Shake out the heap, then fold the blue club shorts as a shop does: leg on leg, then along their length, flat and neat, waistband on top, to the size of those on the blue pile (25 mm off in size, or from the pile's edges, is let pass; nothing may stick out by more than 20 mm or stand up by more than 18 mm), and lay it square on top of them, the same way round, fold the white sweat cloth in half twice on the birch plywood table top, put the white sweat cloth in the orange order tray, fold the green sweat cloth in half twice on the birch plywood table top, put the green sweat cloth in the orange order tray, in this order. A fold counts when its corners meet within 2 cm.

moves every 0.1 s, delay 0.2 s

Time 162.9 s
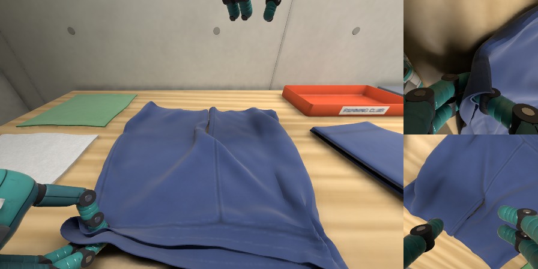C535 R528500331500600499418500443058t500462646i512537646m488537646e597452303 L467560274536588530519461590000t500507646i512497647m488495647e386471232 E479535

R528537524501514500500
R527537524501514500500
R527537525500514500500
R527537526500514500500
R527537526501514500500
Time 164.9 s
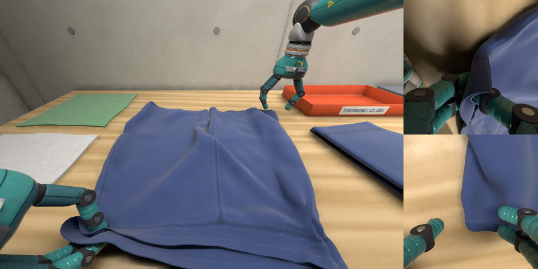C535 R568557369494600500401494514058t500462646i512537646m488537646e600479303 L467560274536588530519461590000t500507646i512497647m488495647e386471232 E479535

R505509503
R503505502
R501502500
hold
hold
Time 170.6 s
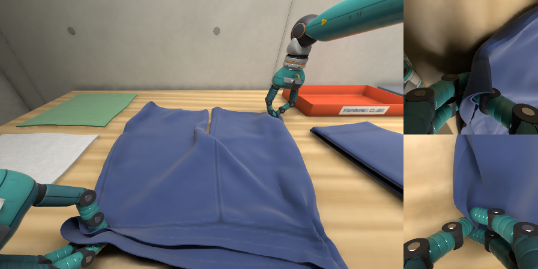C535 R569564370494600500401494515000t500495645i512507646m488504646e598484304 L467560274536588530519461590000t500507646i512497647m488495647e386471232 E479535

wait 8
R501496500
R503491500
R505483500
R506477500
R506475501
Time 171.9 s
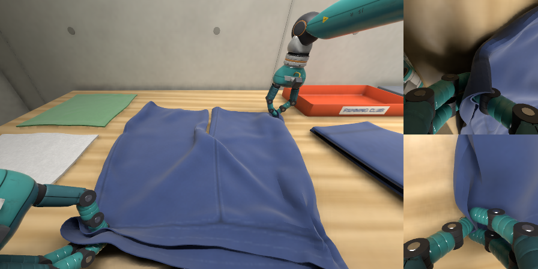C535 R570561370494600500401494515000t500495645i512507646m488504646e600481303 L467560274536588530519461590000t500507646i512497647m488495647e386471232 E479535

R507475500
R509474500
R510475500
R508480500
R506487500
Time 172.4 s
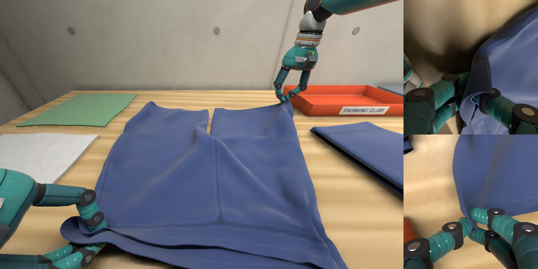C535 R574547370494600500401494515000t500495645i512507646m488504646e604474302 L467559274536588530519461590000t500507646i512497647m488495647e386471232 E479535

R504494500
R501498500
hold
hold
hold
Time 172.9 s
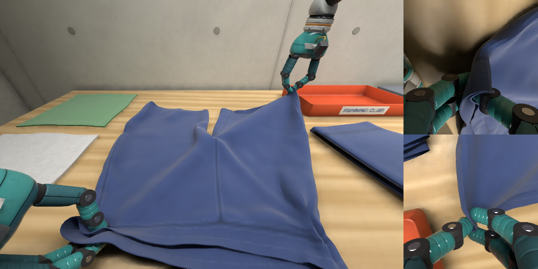C535 R576542370494600500401494515000t500495645i512507646m488504646e606472301 L467560274536588530519461590000t500507646i512497647m488495647e386471232 E479535

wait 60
R500493499
R499486498
R496478497
R493473495
R491472493
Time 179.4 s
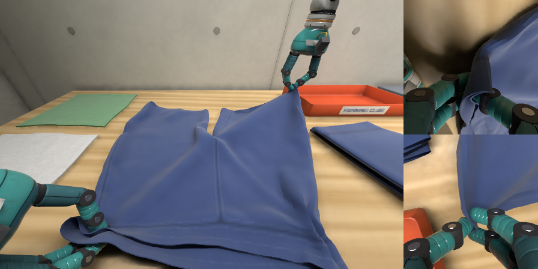C535 R574530372494600500401494514000t500495645i512506646m488504646e606463304 L466553276536588531519461590000t500507646i512497647m488495647e385465233 E479535

R489473493
R488475492
R485476491
R482478490
R480479490
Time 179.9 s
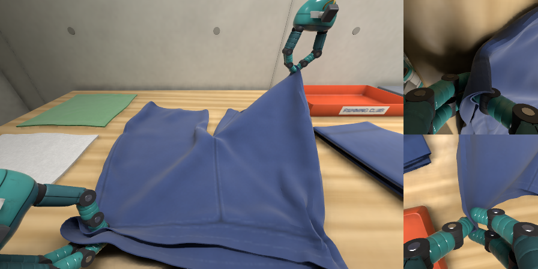C535 R569523365494600500401494515000t500495645i512506646m488504646e608463300 L467560274536588530519461590000t500507646i512497647m488495647e386471232 E479535

R482484491
R487489493
R493495496
hold
hold
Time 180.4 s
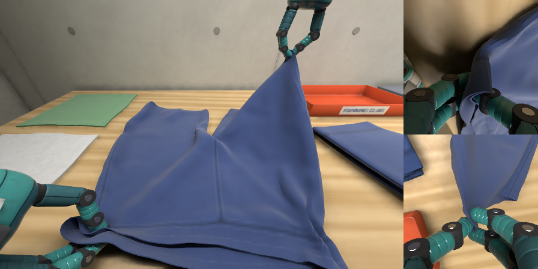C535 R561515362494600500401494515000t500495645i512506646m488504646e607460300 L467560274536588530519461590000t500507646i512497647m488495647e386471232 E479535

R500500500
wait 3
R504505502
R509510504
R514517506
R517521507
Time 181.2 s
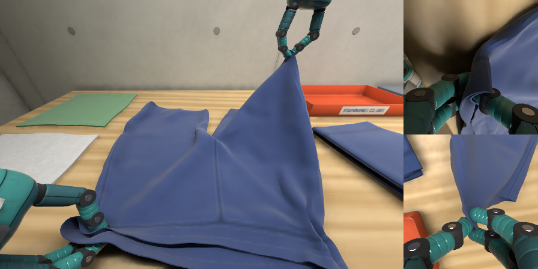C535 R563518362494600500401494515000t500495645i512506646m488504646e607461300 L467560274536588530519461590000t500507646i512497647m488495647e386471232 E479535

R518525507
R518527508500500499500
R517529508500500496500
R515530507500500493500
R512531506500499490500
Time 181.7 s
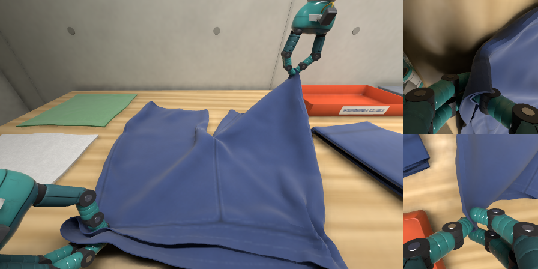C535 R572531366496600499401496515000t500495645i512506646m488504646e608467300 L467560274536588530519461590000t500507646i512497647m488495647e386471232 E479535

R512532506500499488500i500476487
R511532506501500488500
R510531506501500490500
R508528504500500494500
R507525502
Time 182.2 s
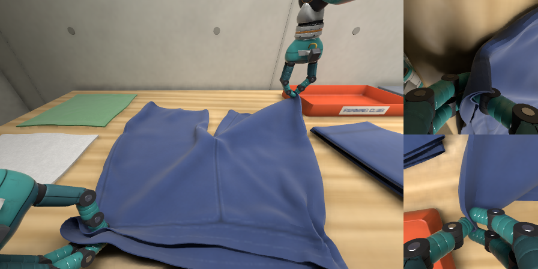C535 R579548369515599499402515515000t500495645i512506646m488504646e601474303 L467560274536588530519461590000t500507646i512497647m488495647e386471232 E479535

R505519502
R503514501
R502507500
R501502500
hold
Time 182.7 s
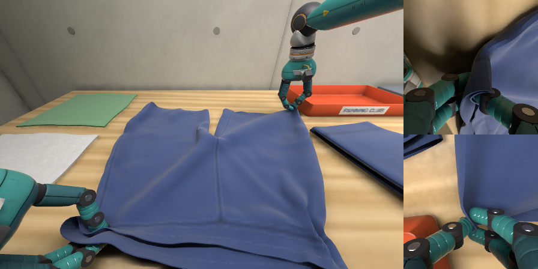C535 R581558370517599499403517515000t500495645i512506646m488504646e598479304 L467560274536588530519461590000t500507646i512497647m488495647e386471232 E479535

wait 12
R500503500
R500506500
R500507500
R501506500
R501506500
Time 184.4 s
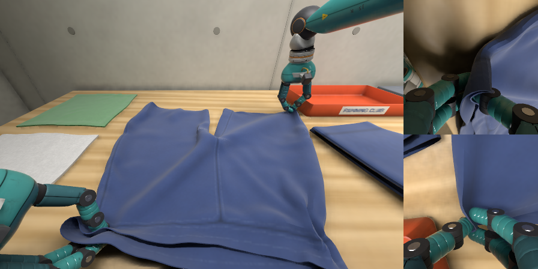C535 R581559370517599499403517515000t500495645i512506646m488504646e598480304 L467560274536588530519461590000t500507646i512497647m488495647e386471232 E479535

R500506500
R500504500
hold
hold
R500499500
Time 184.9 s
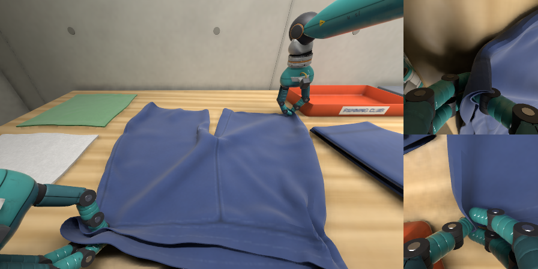C535 R581562370517599499403517515000t500495645i512506646m488504646e597482304 L467560274536588530519461590000t500507646i512497647m488495647e386471232 E479535

R500498500t500519487i500485492m500487492
R500497500t500499496i500502498m500505498
R501497500t500484500i500514500m500517500
R501498500t500482501i500516501m500519501
R500498499t500483502i500516502m500517502
Rt500493501i500507501m500507501
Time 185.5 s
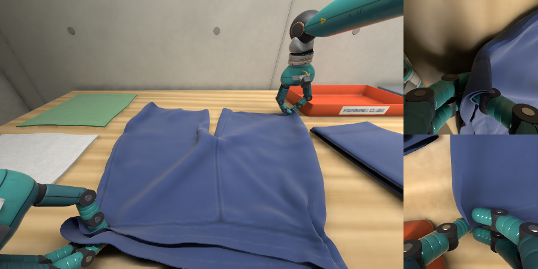C535 R582561370517598499403517515016t500483645i512516646m488516646e598481304 L467560274536588530519461590000t500507646i512497647m488495647e386471232 E479535

R499499500t500499500i500502500m500501500
Rt500501500i500499500
hold
R500499500m500499500
R499492500
R497483499
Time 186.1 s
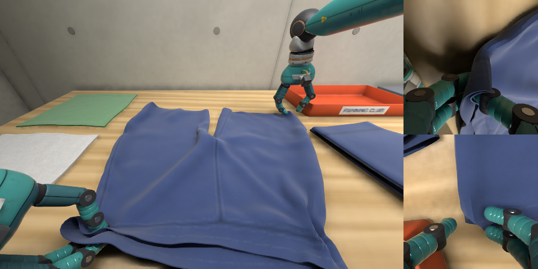C535 R581560370517598499403517515029t500476645i512522646m488523646e598481304 L467560274536588530519461590000t500507646i512497647m488495647e386471232 E479535

R495473498
R493467497500499500500
R491465495500496501500
R489465493499494503500
R486465491499492504500
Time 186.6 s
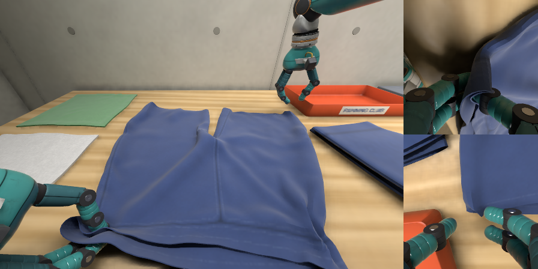C535 R578546369517599500402517512029t500476645i512522646m488522646e602473303 L467560274536588530519461590000t500507646i512497647m488495647e386471232 E479535

R484465489499491504500
R482466486499491504500e507480495
R480466484499491504500
R478468481499491504500
R476471478498492503500
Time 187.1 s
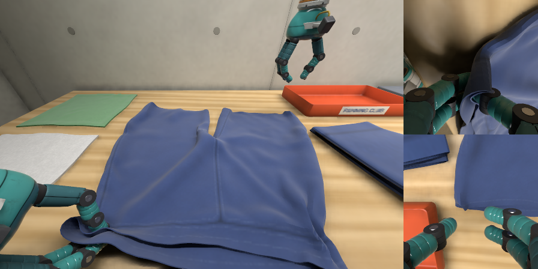C535 R569527362509600501401509496029t500476645i512522646m488522646e606463300 L467559274536588530519461590000t500507646i512497647m488495647e386471232 E479535

R474472477499492503500
R473473476499491504500
R474477476499492504500
R476481478499494503500
R481487483499495502500
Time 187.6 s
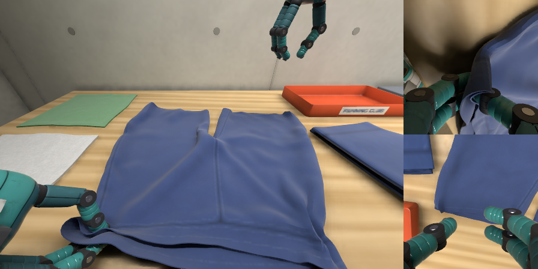C535 R555512350503600501402503480029t500476645i512522646m488522646e608457298 L467560274536588530519461590000t500507646i512497647m488495647e386471232 E479535

R486491488499496502500
R493495493
hold
R500500500
hold
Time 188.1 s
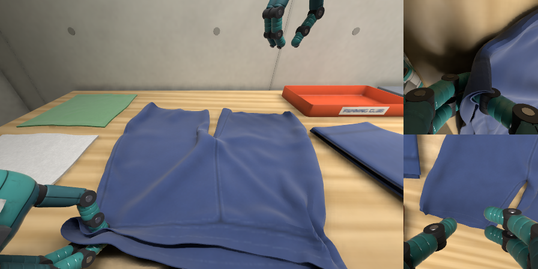C535 R549508344500600500403500475029t500477645i512522646m488522646e608456298 L467560274536588530519461590000t500507646i512497647m488495647e386471232 E479535

hold
L501500500 B500501501
L504500500 B501502502
L506500501500501500500 B502503504
L508500501 B503504506
L510500501500502500500 B504506508
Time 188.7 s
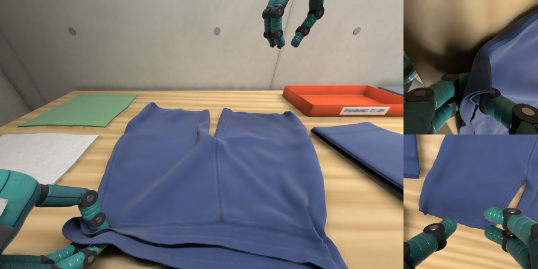C535 R548508344500600500403500474029t500477645i512522646m488522646e606456299 L468560274536588530519461590000t500507646i512497647m488495647e386472232 E479535

L513500501 B505508509
L514500502500502500500 B505509510
L516500501500503500500 B505509512
L518499501500503500500 B506510513
L520500501500503500500 B507511514
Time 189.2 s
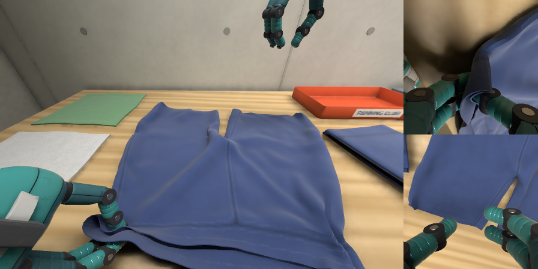C535 R543505342500600500404500473029t500477645i512522646m488522646e602452298 L471557272536588530521461590000t500507646i512497647m488495647e387470234 E479535

L521500501500503500500 B507512515
L522500501500503500500 B508513516
L523500500500503500500 B508514517
L524500500500503500500 B508514517
L524500499500503500500 B508514517
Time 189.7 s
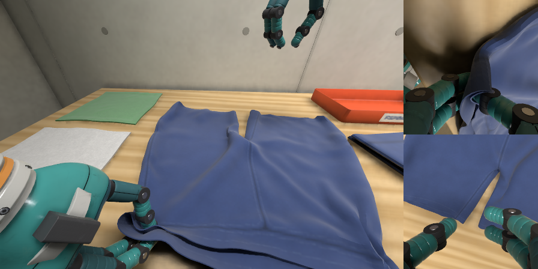C535 R542504343500600500404500472029t500477645i512522646m488522646e600452300 L481556272538588528526461588000t500507646i512497647m488495647e393473242 E479535

L525500499500504500500 B509514517
L525500499500504500500 B509514518
L524500499500503500500 B508514518
L524499499500503500500 B508514517
R500500499 L524499498500503500500 B508513517
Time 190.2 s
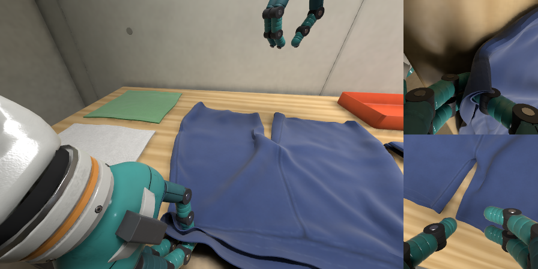C535 R543505344500600500404500473029t500477645i512522646m488522646e601453300 L496557274539588525532461586000t500507646i512497647m488495647e404477252 E479535

L522500497500503500500 B507513516
L521501498500503500500 B507512515
L520500498500503500500 B507511514
L518499497500503500500 B507511513
L517500498500503500500 B506510512
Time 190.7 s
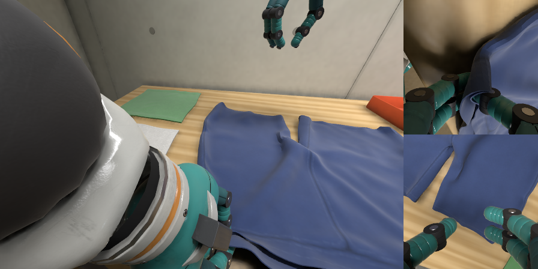C536 R542506343500600500404500473029t500477645i512522646m488522646e601454299 L507558271541588523537461584000t500507646i512497647m488495647e414480257 E479535

L514500498 B505509511
L513500498500502500500 B504507510
L511499498 B504506508
L508500498500501500500 B503505506
L506500499 B502504504
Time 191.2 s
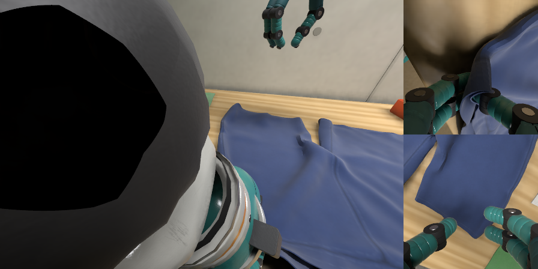C535 R542505344500600500404500473029t500477645i512522646m488522646e602453300 L516557271542588521541461583000t500507646i512497647m488495647e421479261 E479535

L504500499 B501502503
hold
hold
hold
hold
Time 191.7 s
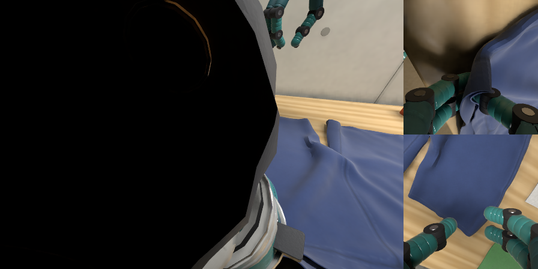C535 R545509345500600500404500473029t500477645i512522646m488522646e605457301 L521561272542588521541461582000t500507646i512497647m488495647e426484263 E479535

hold
L500500500 E491500
E468500
E438500
E417500
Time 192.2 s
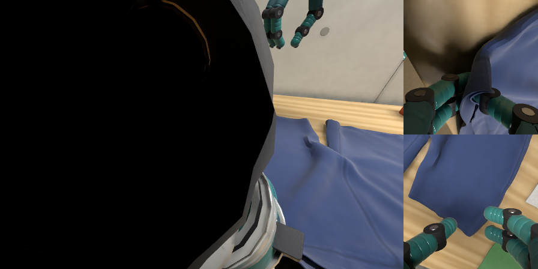C535 R545502343500600500404500473029t500477645i512522646m488522646e605450298 L521554270542588520542461582000t500507646i512497647m488495647e426477261 E478535

E417500
E439500
hold
hold
hold
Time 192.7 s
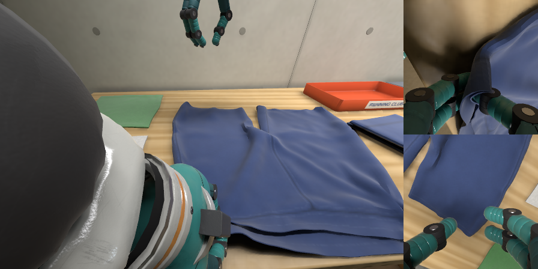C535 R508509351500600500417500444029t500477645i512522646m488522646e579457328 L508561275533588533513461591000t500507646i512497647m488495647e421484236 E457535

hold
hold
hold
R496505504500502500500t500498500i500502500m500502500
R491511508500505500500t500490500i500511500m500511500
R486518512500508500500t500486500i500515500m500515500
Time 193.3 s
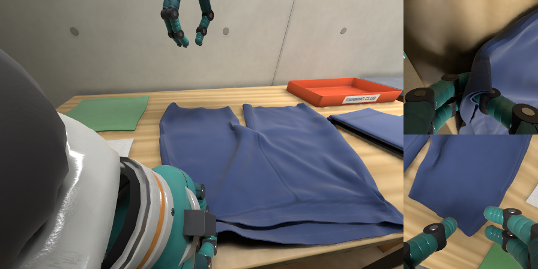C535 R493504350500600500422500437029t500476645i512522646m488522646e565452333 L500556274530588536505461592000t500507646i512497647m488495647e416479228 E455535

R482522515500510500500i500512500m500512500
R481526517500511500500
R481529517500511500500
R481530517501512500500
R481530516501512500500
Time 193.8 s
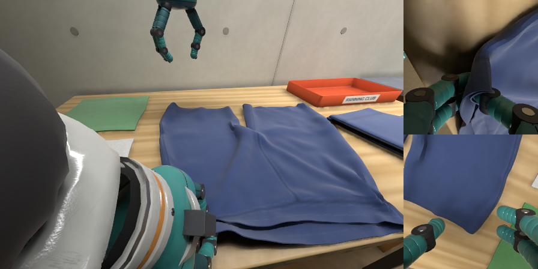C535 R485516358500600500413500451056t500463645i512536646m488536646e554459334 L500556274530588536505461592000t500507646i512497647m488495647e416479228 E455535

R483531516501512500500
R484532517500512500500
R484532517501512500500
R485532516501513500500
R485533516501513500500
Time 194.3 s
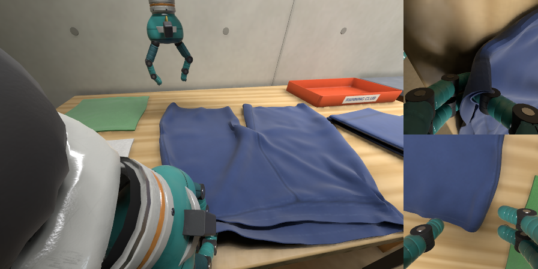C535 R474534368501600500403501475057t500462645i512537646m488537646e539469333 L500556274530588536505461592000t500507646i512497647m488495647e416479228 E455535

R487533515501513499500
R491532509501510499500
R496529504501506499500
R499523502
R500516501
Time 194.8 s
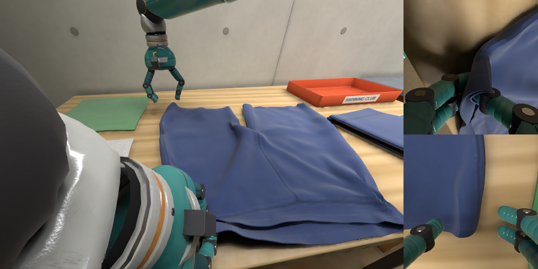C535 R469550374502600500400502494057t500462645i512537646m488537646e524479327 L500556274530588536505461592000t500507646i512497647m488495647e416479228 E455535

R500508501
hold
R500500500
hold
hold
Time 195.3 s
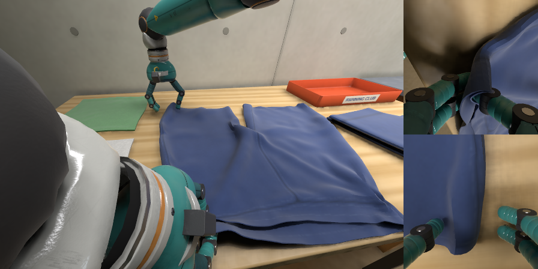C535 R469556374503600500400503495057t500462645i512537646m488537646e522481325 L500556274530588536505461592000t500507646i512497647m488495647e416479228 E455535

R500501500
R500503500
R501504501
R501504501
R500504500
